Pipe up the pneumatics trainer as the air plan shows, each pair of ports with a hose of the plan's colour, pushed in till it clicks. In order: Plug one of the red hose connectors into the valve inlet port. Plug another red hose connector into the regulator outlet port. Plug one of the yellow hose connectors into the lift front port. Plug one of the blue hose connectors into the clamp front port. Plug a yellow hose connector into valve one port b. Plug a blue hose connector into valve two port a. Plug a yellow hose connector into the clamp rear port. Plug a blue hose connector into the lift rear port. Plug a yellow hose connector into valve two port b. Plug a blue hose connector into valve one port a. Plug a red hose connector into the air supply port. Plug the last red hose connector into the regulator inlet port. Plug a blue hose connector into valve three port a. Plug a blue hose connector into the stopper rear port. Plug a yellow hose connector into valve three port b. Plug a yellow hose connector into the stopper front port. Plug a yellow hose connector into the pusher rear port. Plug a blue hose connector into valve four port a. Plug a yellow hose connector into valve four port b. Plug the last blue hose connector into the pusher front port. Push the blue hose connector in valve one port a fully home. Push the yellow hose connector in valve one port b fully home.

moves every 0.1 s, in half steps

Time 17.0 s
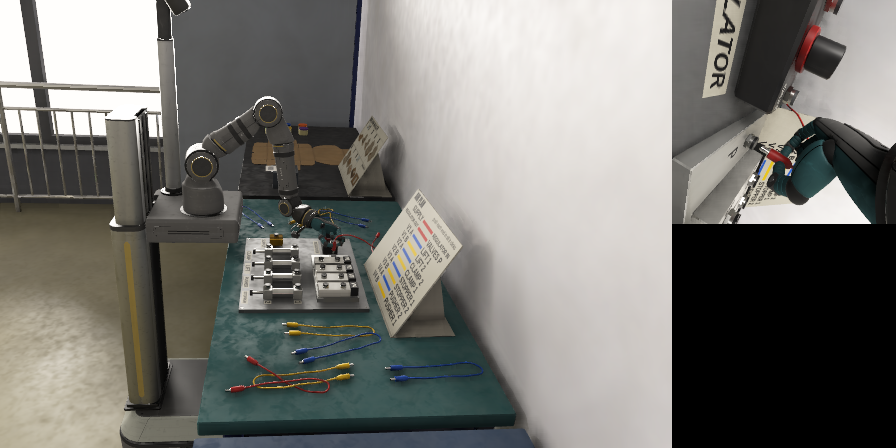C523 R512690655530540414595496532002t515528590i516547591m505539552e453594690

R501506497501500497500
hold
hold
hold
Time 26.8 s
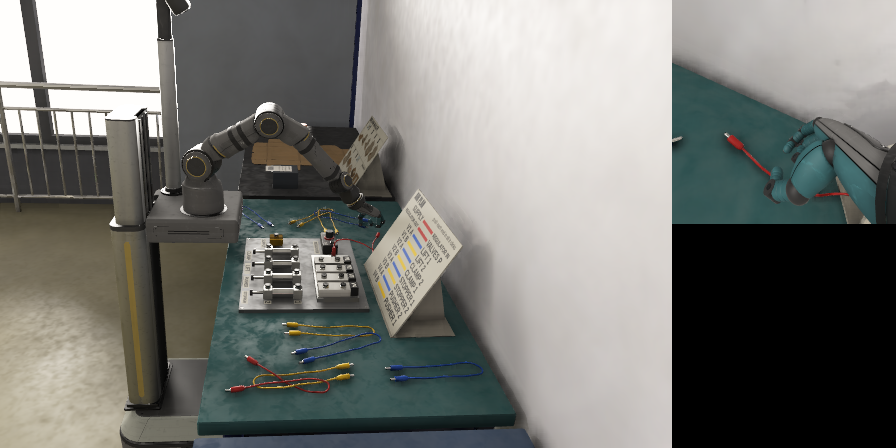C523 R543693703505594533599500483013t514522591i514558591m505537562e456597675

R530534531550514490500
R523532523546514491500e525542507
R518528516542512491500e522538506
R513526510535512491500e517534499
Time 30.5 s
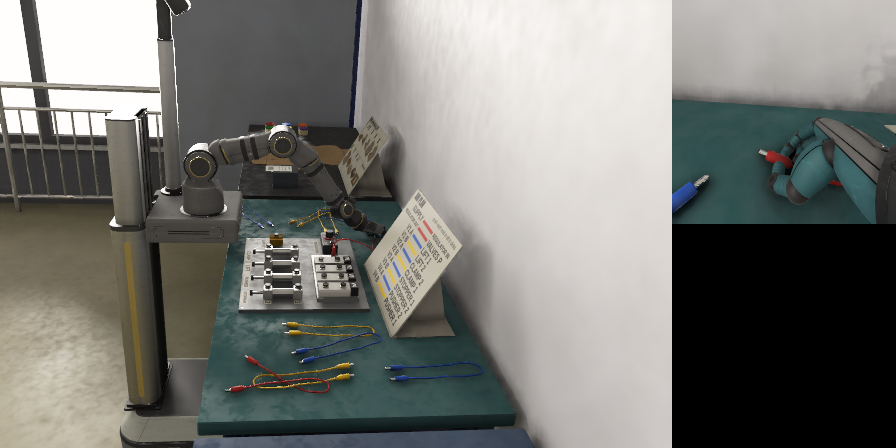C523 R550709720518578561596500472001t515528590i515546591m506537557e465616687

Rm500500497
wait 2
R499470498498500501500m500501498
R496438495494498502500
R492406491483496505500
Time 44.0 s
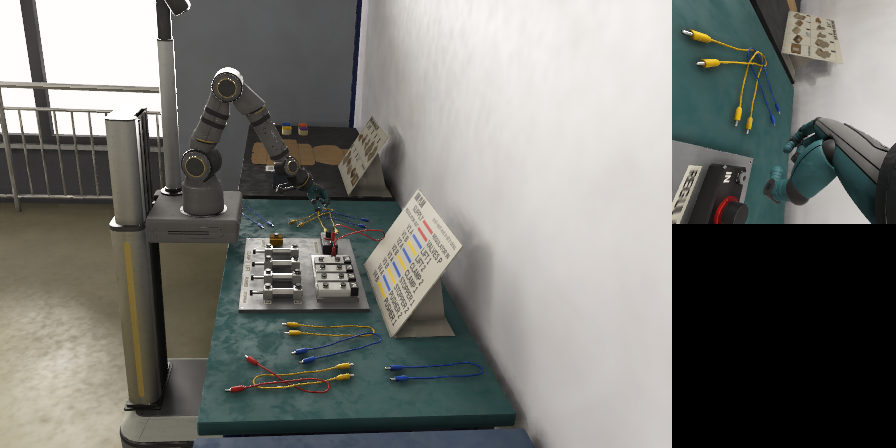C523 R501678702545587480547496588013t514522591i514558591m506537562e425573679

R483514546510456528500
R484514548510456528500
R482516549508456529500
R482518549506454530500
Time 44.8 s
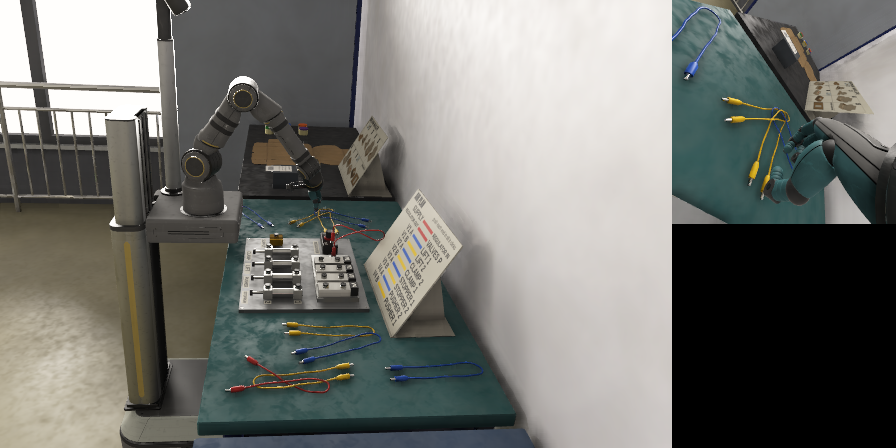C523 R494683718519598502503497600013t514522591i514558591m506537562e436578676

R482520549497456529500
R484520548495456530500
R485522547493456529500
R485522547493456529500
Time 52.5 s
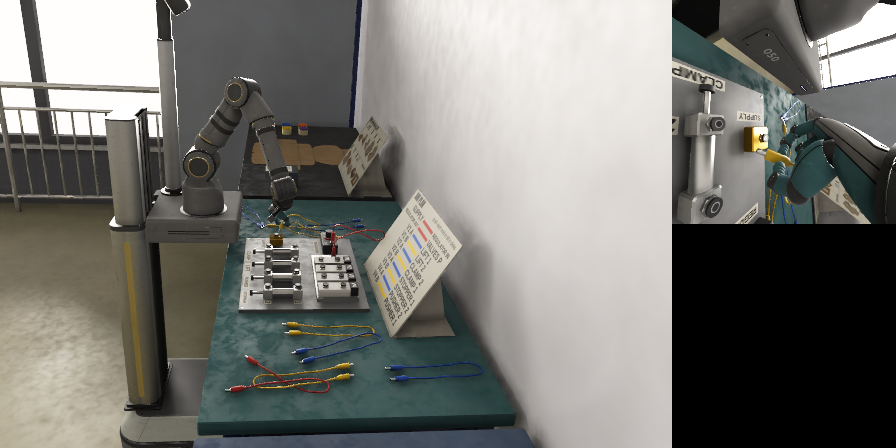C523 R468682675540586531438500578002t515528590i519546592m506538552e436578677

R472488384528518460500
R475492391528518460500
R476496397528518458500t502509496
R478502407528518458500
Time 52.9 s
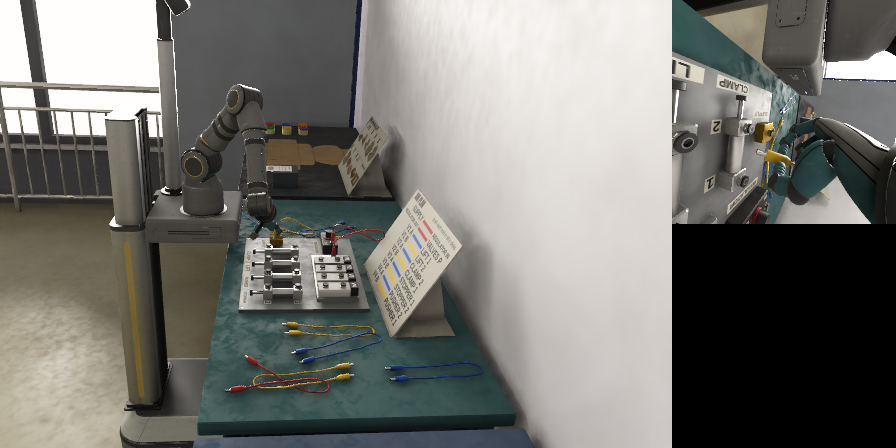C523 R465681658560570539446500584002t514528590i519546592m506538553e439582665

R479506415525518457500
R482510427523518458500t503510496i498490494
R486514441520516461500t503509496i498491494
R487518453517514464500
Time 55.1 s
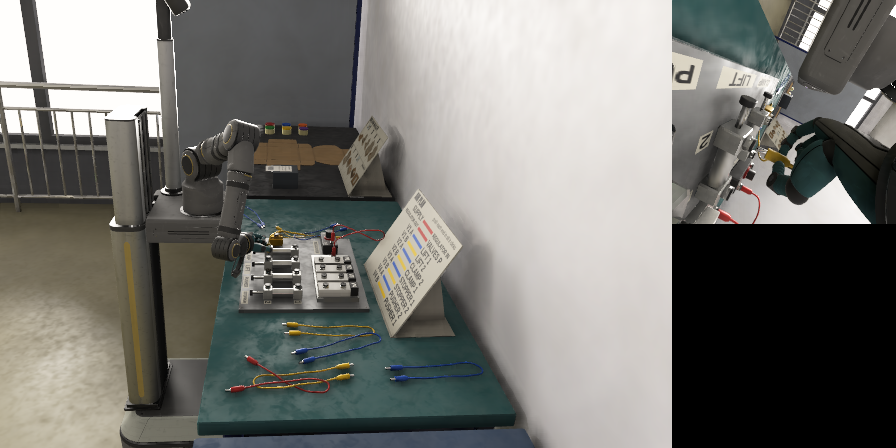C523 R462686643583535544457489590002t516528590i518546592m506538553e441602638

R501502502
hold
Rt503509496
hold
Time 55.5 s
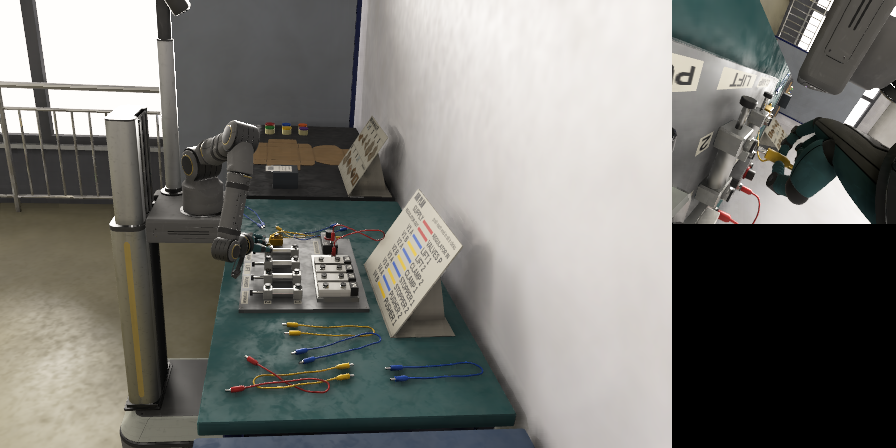C523 R462686643583535544457488590002t516528590i518546592m506538553e440602637

hold
hold
hold
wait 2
R501502502499500498500
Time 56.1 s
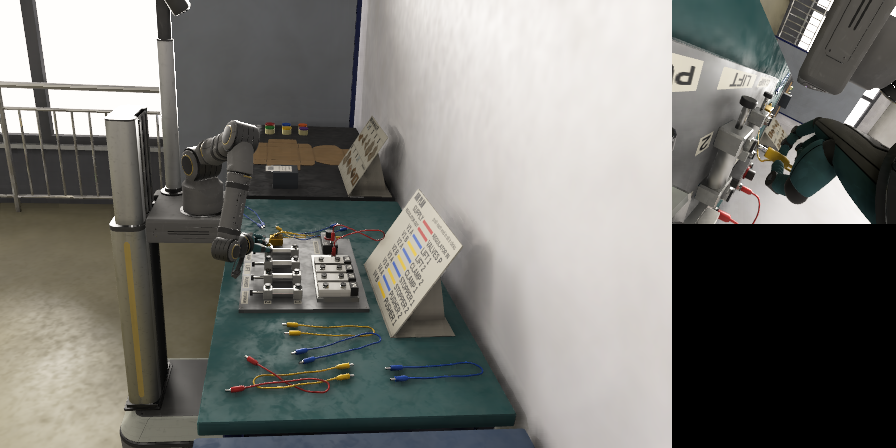C523 R462686643583535544457488590002t517528590i518546592m506538553e440602637

R501502502496500495500
R501502502492500492500
R500500500490502491500
R500502500492502492500
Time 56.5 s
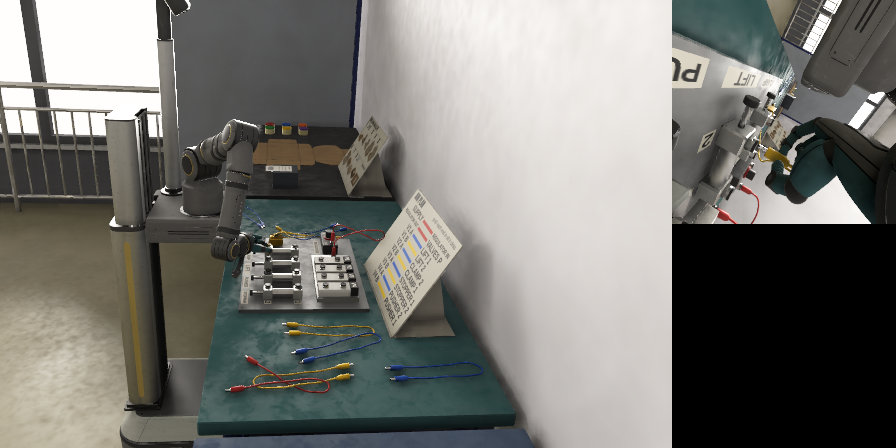C523 R462687643584533542457493590002t517528590i518546592m506538553e440602637

hold
R500506500497500497500
R500506500
R500506500
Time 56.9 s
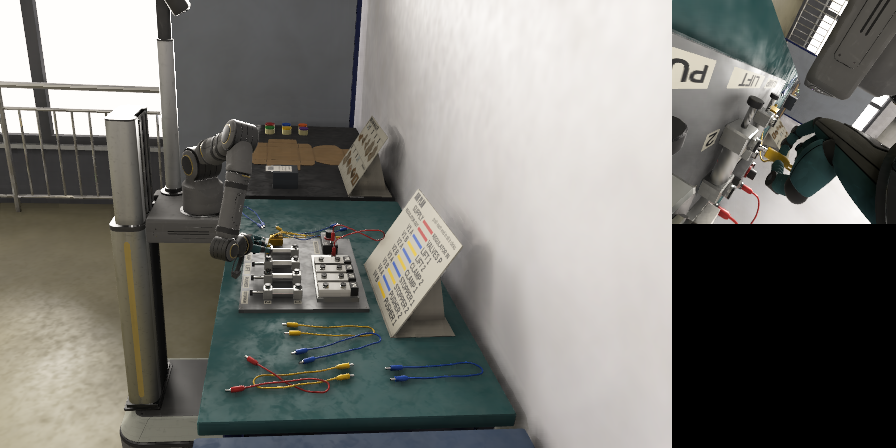C523 R462687643585532542458495590002t517528590i518546592m506538553e440602637

R500506500
hold
R502504499
Rt502511495i500489493
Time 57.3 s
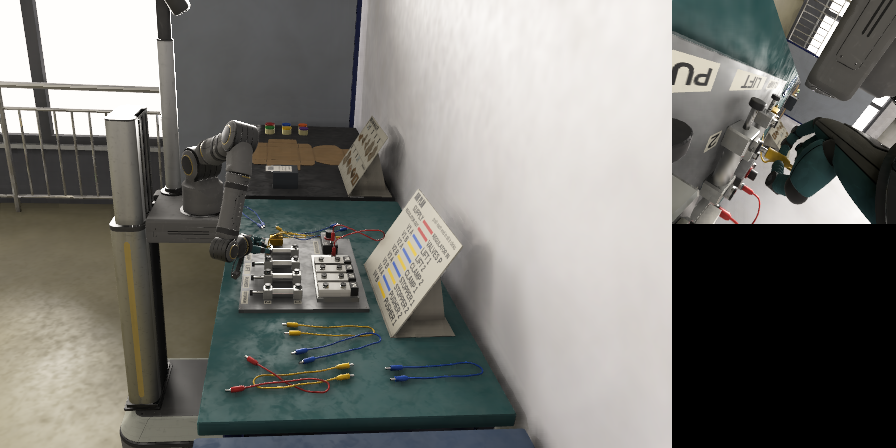C523 R462688643585533542458496590002t517528590i518546592m506538553e440602637

Rt502513494i500488492
Rt503515493i501487491
R501500502t503517491i503486491
Rt503519490i503485490
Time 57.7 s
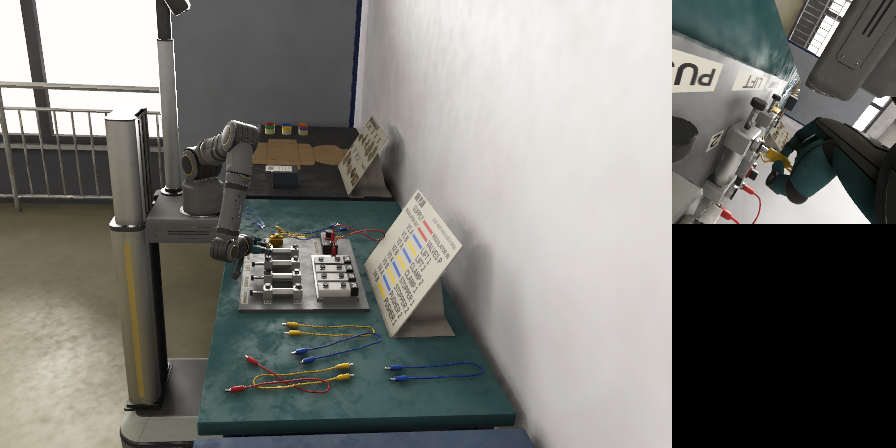C523 R462688643585533541458496590001t517528590i516546591m506538553e440602637

R501502502t503520488i504483488
R501506502
R501512502
R501514502t504520488
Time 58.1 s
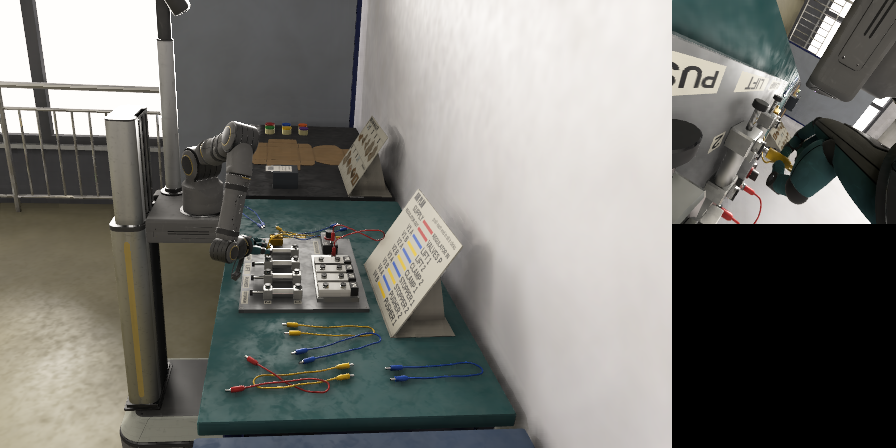C523 R462689643585533541457496590001t516528590i516546591m506538553e440603637

R501516502
R501518502
hold
hold
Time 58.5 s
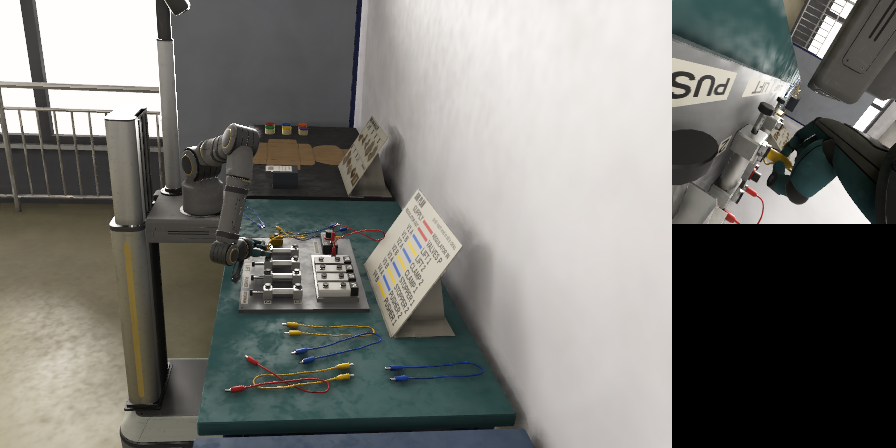C523 R462691643585532541457496590001t515528590i516546591m506538553e440604636

R501508502
hold
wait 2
R501504502
R503500501
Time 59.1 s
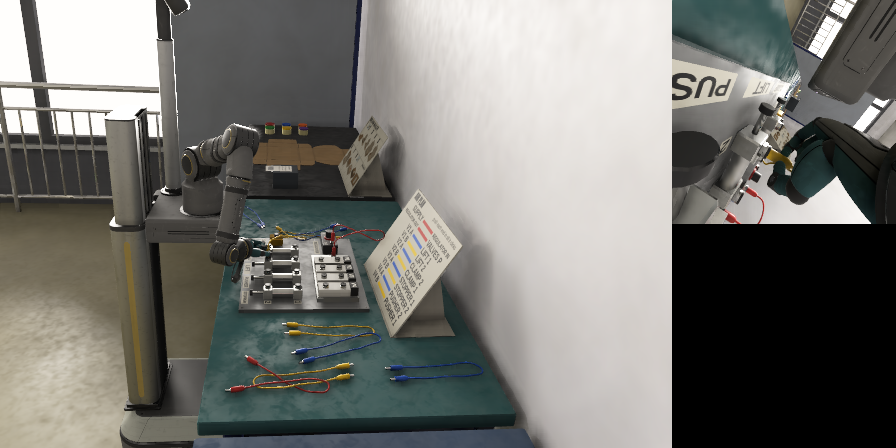C523 R462691643585533541457496590001t515528590i516546591m506538553e440604636

R503496501
R503494501
hold
R501496502
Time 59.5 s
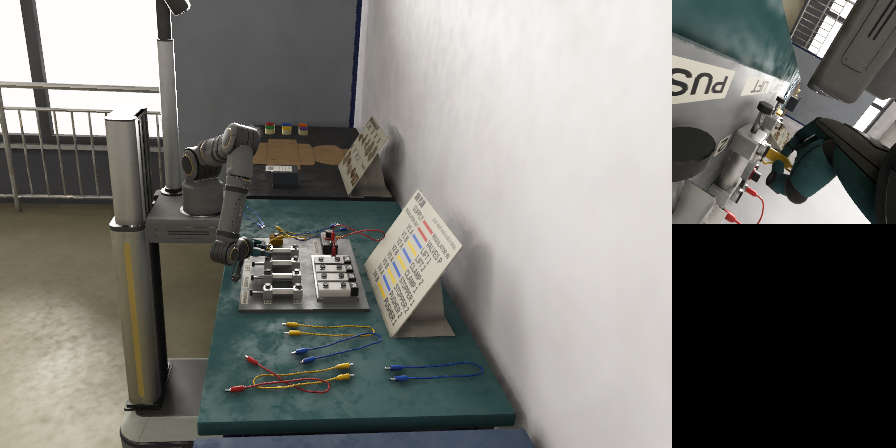C523 R462690643585533541458496590001t517528590i516546591m506538553e440604636

hold
hold
Rt502516491i503487491
Rt500506497i501495497
Rt500499500i500501500
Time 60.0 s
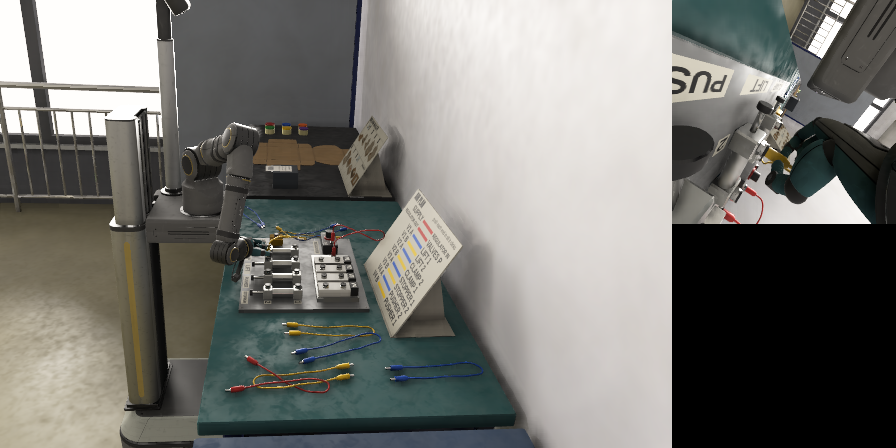C523 R462690643585532542457496590002t517527590i516546591m506538553e440604636

Rt500499500
Rt500498500i500502500
Rt501498500i500502500
Rt500495500i499507500m500500501
Rt498492500i499509500m500499505
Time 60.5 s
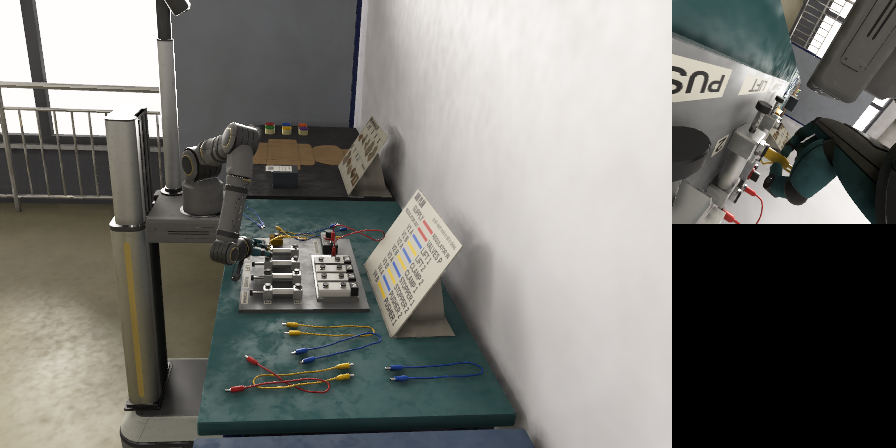C523 R462690643585532542457496590007t517524591i515550592m506538553e440604636

Rt497496500m500498506
Rt497500500m500499506
Rm499500505
hold
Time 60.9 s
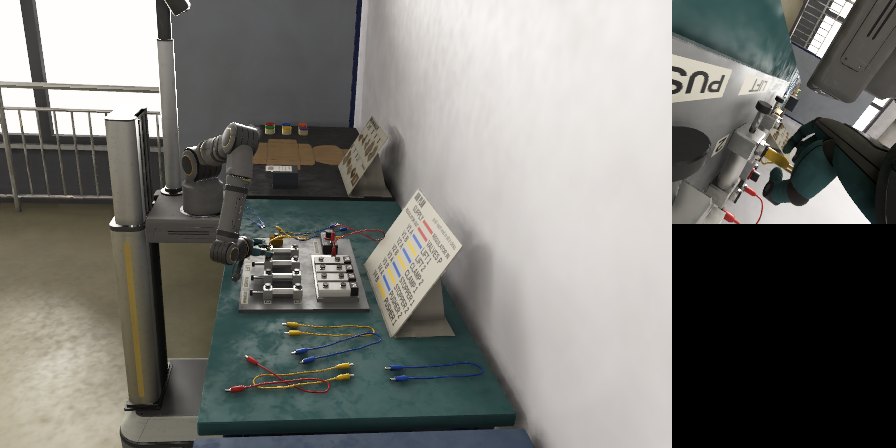C523 R462690643585533542458496590014t514521591i514557592m506536560e440604636

hold
Rm500500501
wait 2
R483480492
R467458484
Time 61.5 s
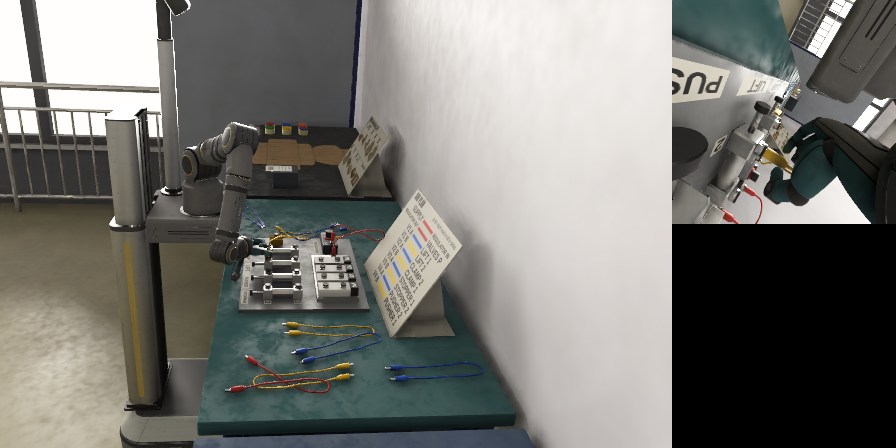C523 R461689643585533542457496590013t514521591i514557592m505536562e440604636

R456432479500506504500
R459418480497512508500
R475428491494522516500
R492446501492532523500
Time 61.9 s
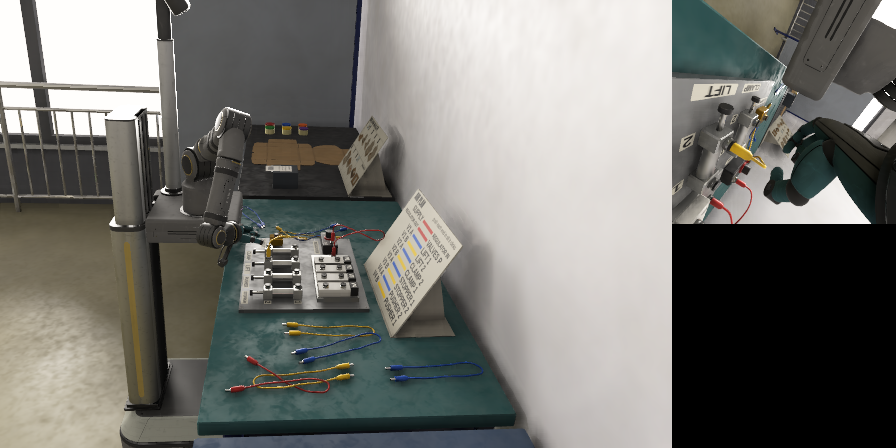C523 R455678640586538535464496593013t514521591i514557592m505536562e435594640

R509466511492538527500
R520474516492542532500
R528478519494542531500
R535478520494544533500
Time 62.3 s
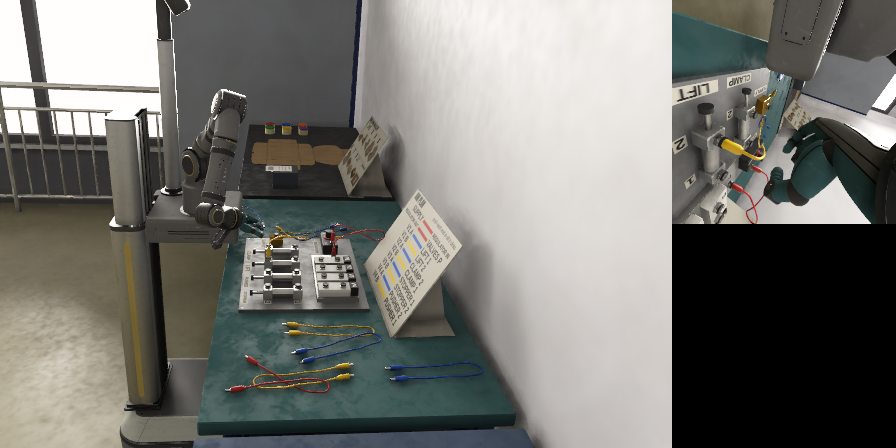C523 R457674641584553514486496599013t514521591i514557592m505536562e431584650

R540478522496544532500
R543478525499544533500
R549480527501542532500
R551480528503542532500
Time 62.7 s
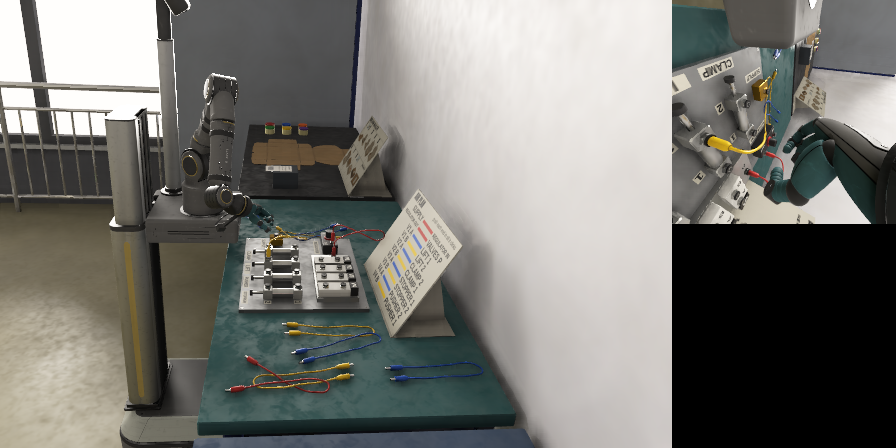C523 R464672644574567495510497599013t514521591i514557592m505536562e423575662

R556480530505542533500
R559480531507544532500
R562480532509544531500
R565480531509544531500
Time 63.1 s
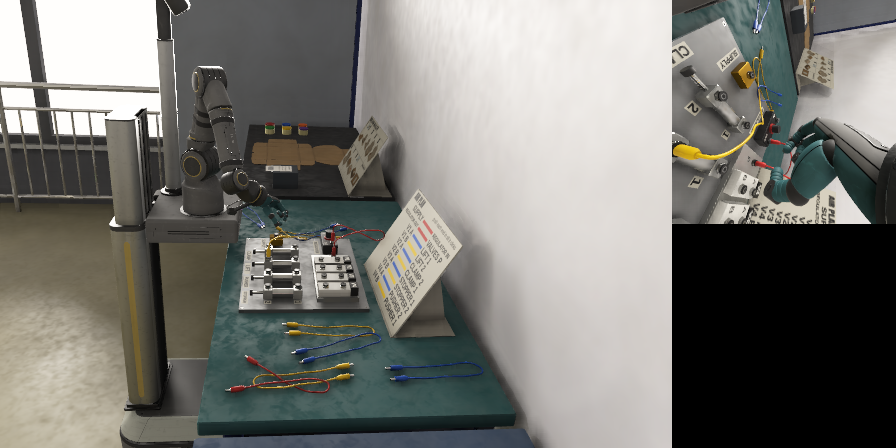C523 R472669649559579482533497594013t514521591i514557592m505536562e413570671

R566480533511544530500
R568480532513544529500
R570480531514544529500
R570482531518544527500
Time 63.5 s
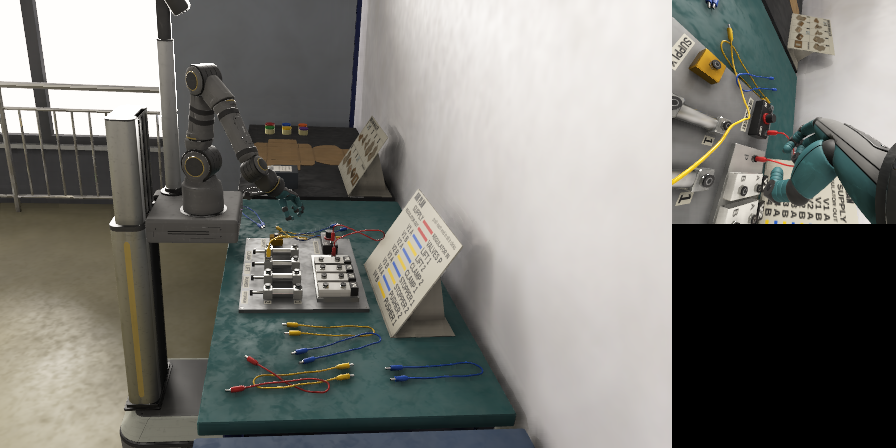C523 R482667653540588476554498584013t514521591i514557592m505536562e407569675

R572482530520544526500
R570484531522544526500
R570484531522544526500
R567484530523544523500
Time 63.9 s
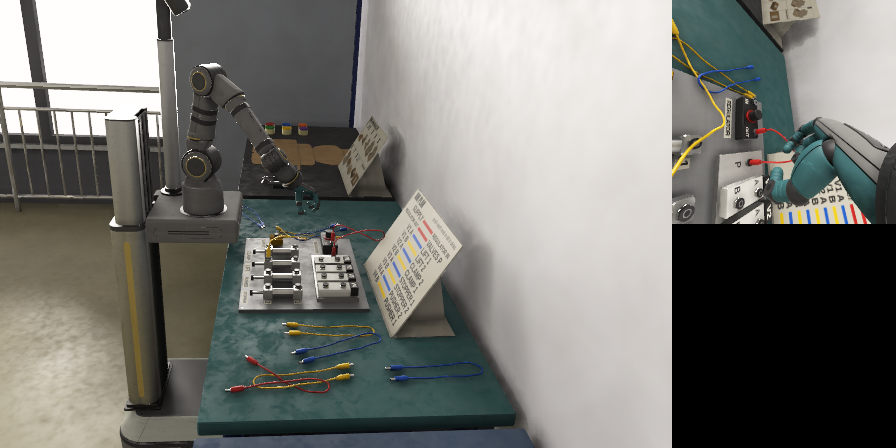C523 R492664658522595479572499569013t514521591i514557592m505536562e411569676

R566486526524544520500
R563486525526544519500
R560488524528544519500
R558490523529544516500
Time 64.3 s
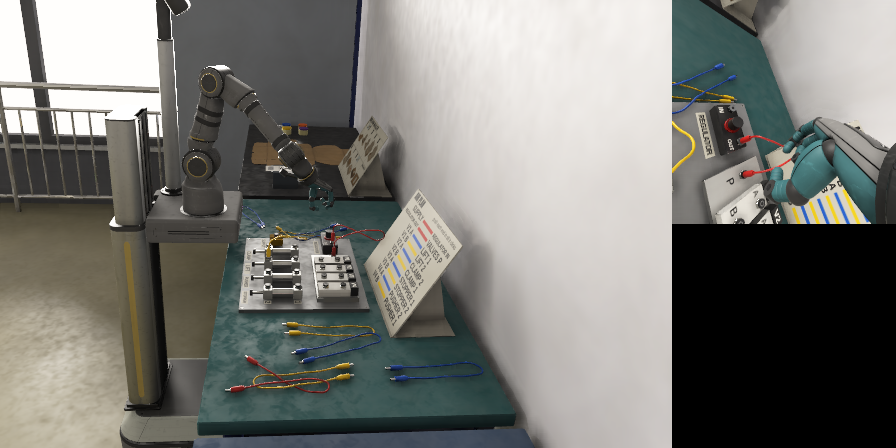C523 R501663663507599489586500551013t514521591i514557592m505536562e417570677

R552490521530544513500
R549492518530544513500
R544492516531542511500
R540492513533542510500
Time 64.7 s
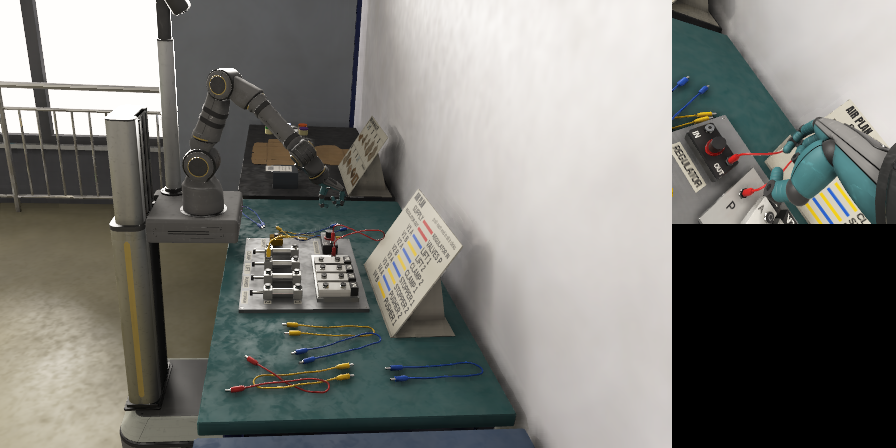C523 R508661666499600504596500529013t514521591i514557592m505536562e423572677

R533494512534542507500
R528496510533544506500
R522496506530542505500
R516498502527538502500
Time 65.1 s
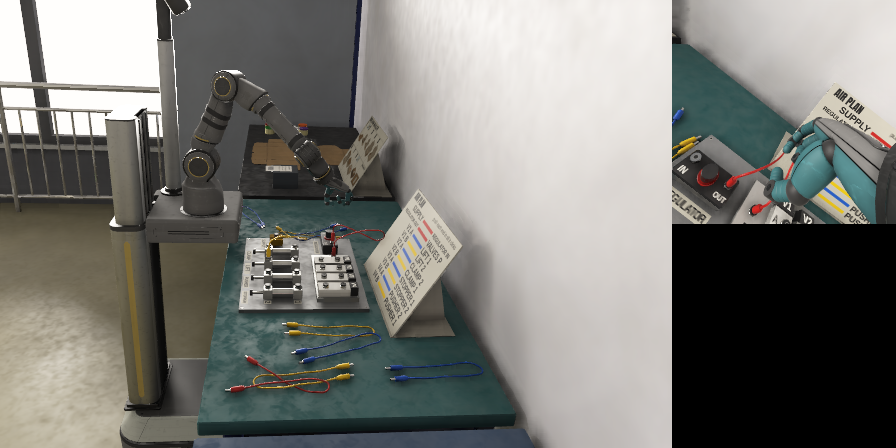C523 R512661668498598521600500507013t514521591i514557592m505536562e426573678

R509498501524532501500
R506500498520526500500
hold
R502500499506508499500
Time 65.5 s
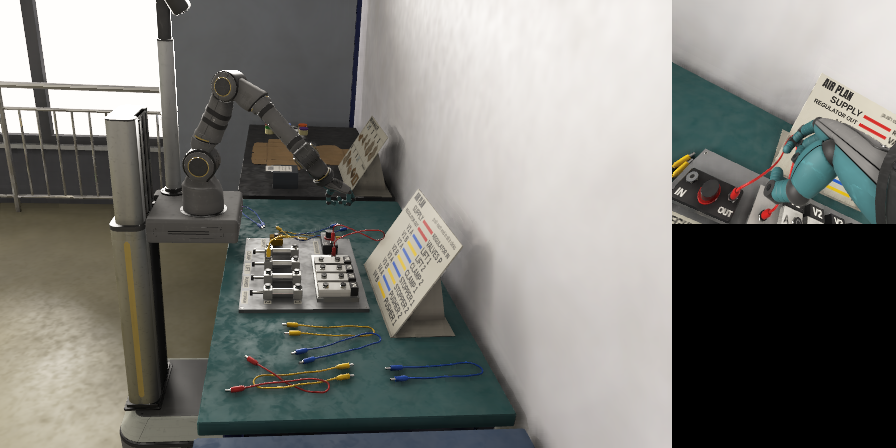C523 R513661668502595531600500494013t514521591i514557592m505536562e426573677

hold
hold
hold
hold
B496500500
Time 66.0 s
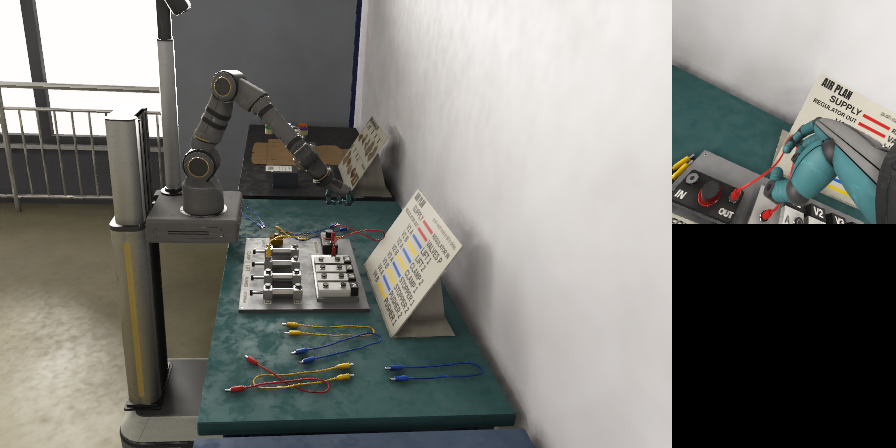C523 R513661669502595531600500493013t514521591i514557592m505536562e426573677

B484500500
B467500500
B454500499
B449500499
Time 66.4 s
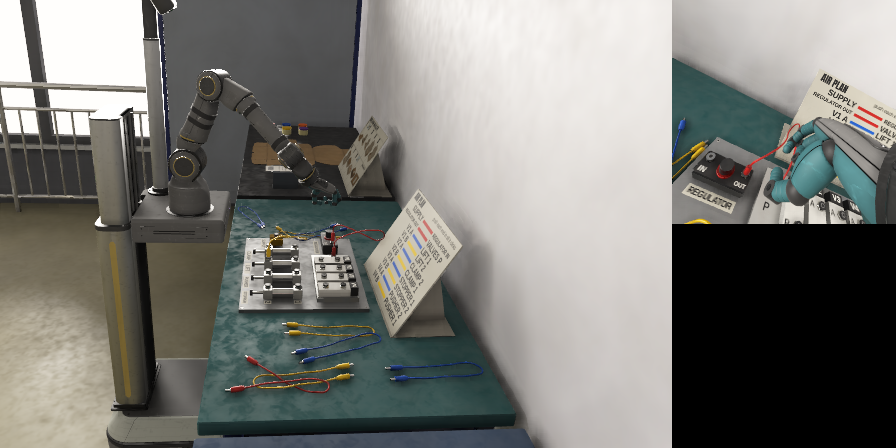C523 R499660667502595531600500493013t514521591i514557592m505536562e415573676

B454500500
B466500500
B483501500
B495507500
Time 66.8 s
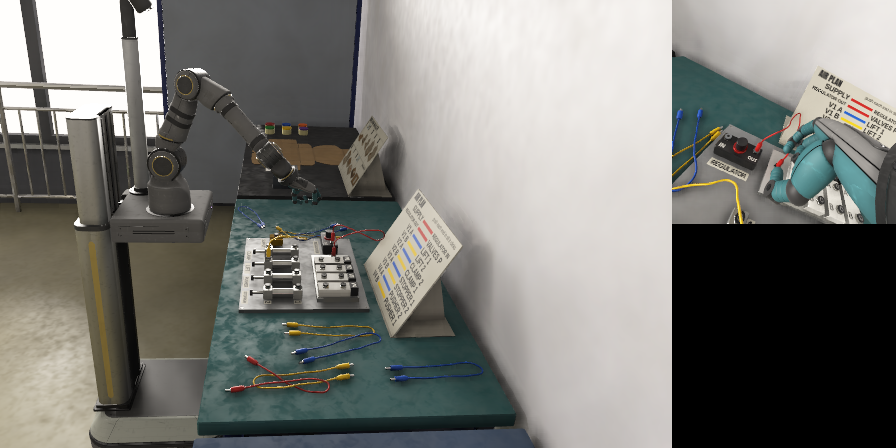C523 R487660666502595531600500493013t514521591i514557592m505536562e401573675

B501519500
B501533500
B500547500
B500557500
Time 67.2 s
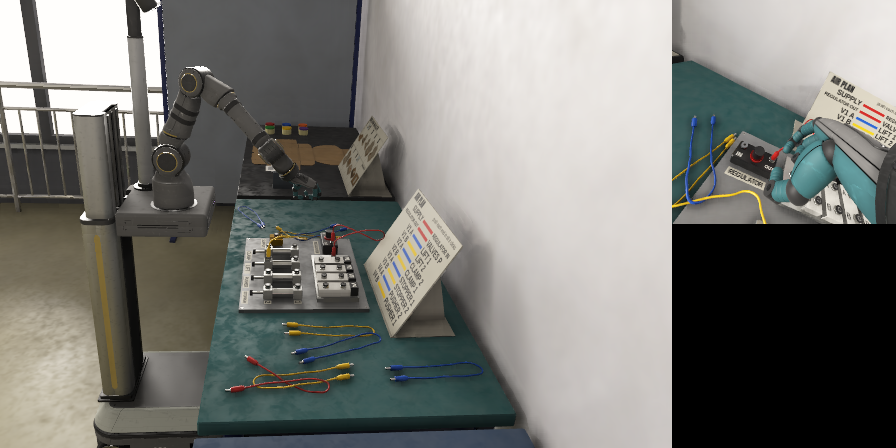C523 R486661680502595532600500493013t514521591i514557592m505536562e399573687

B500563500
B500564501
B500562501
B500555500
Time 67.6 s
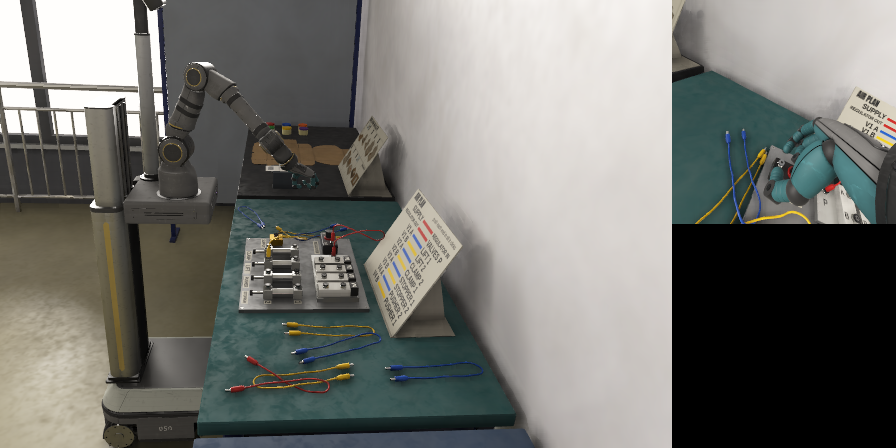C523 R484660706502595531600500494013t514521591i514557592m505536562e397573712

B500545500
B500532500
B500517500
hold
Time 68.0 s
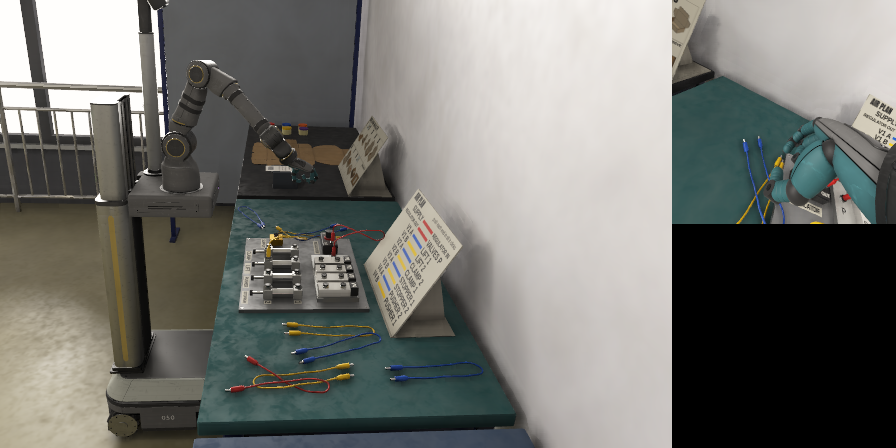C523 R482660718502595531600500494013t514521591i514557592m505536562e396573726

hold
hold
hold
hold
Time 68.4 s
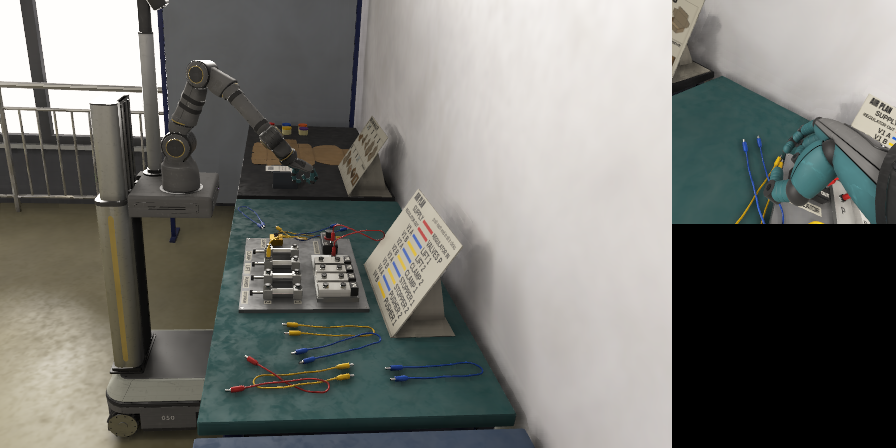C523 R483661717502595531600500494013t514521591i514557592m505536562e395573726

hold
R502502499506508499500
R504508500513516499500
R512520503518526497500
R520534507523532497500
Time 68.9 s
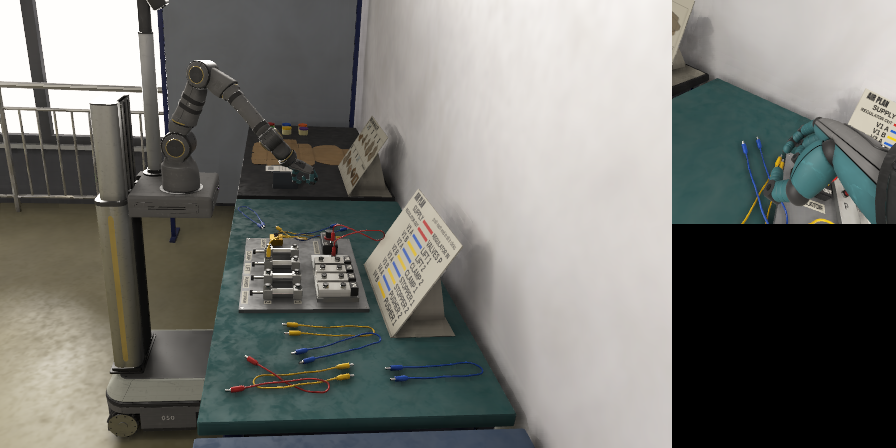C523 R483661718505593536599500487013t514521591i514557592m505536562e396573726

R530550513525536493500
R536564517527538493500
R542576521527538491500
R546586522527540491500
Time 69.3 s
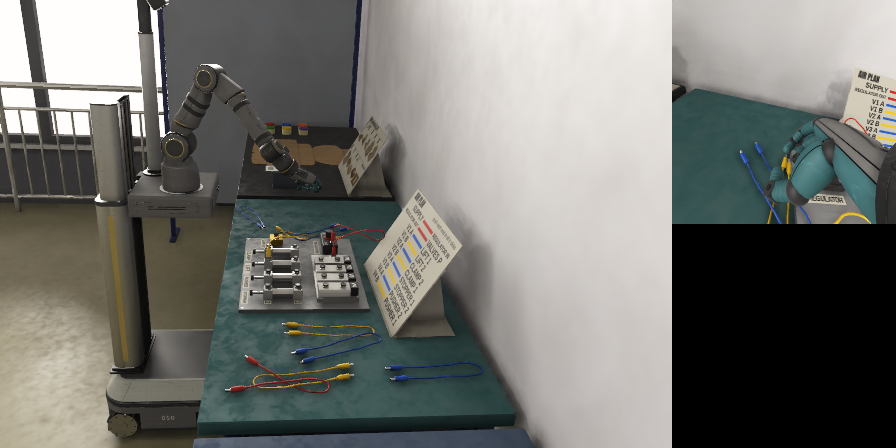C523 R488670720515587546595500469013t514521591i514557592m505536562e403577725

R549594523526540489500
R549598523527540486500
R545598520524540485500
R540594518522538484500
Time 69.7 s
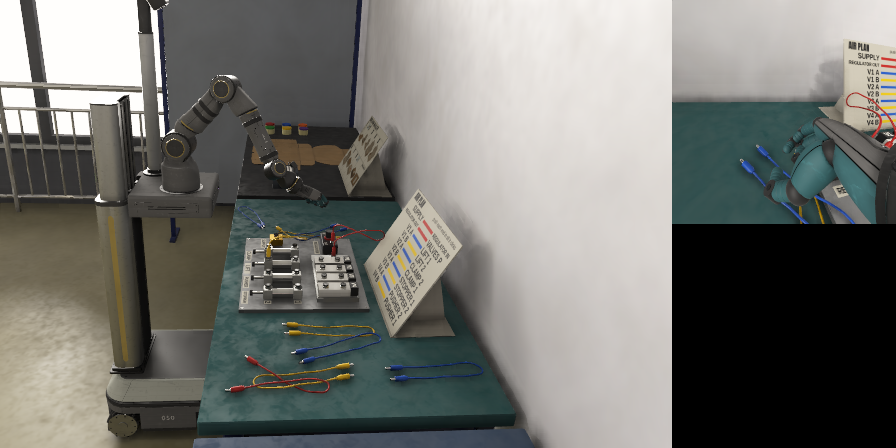C523 R496684725530579554587501450013t514521591i514557592m505536562e416586727

R532584515520536485500
R524574511517534484500e556570539
R517560508513528486500e545560533
R509548507511522489500e533550527
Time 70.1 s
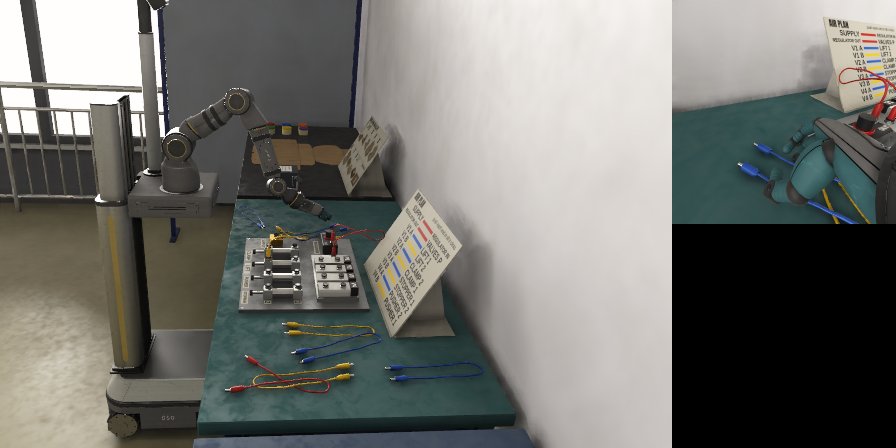C523 R501696727546570555576501435013t514521591i514557592m505536562e425596732

R505530502508514492500e520532517
Re510518509
hold
R500502500
